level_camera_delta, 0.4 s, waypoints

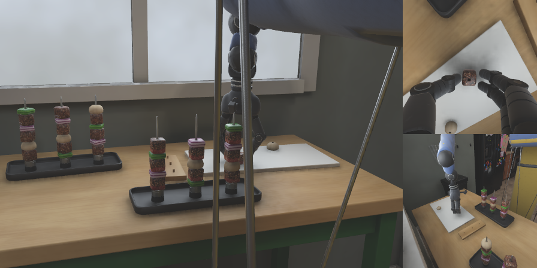R 114 366 1181, 0 100 -1, -90 0 43, 36, tips 0 -30 177, 15 29 178, -15 29 178. Camera 414, 0 26 97, 100 -2 0

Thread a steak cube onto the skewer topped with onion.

R501506499500500500491t500504500i500496500m500495500
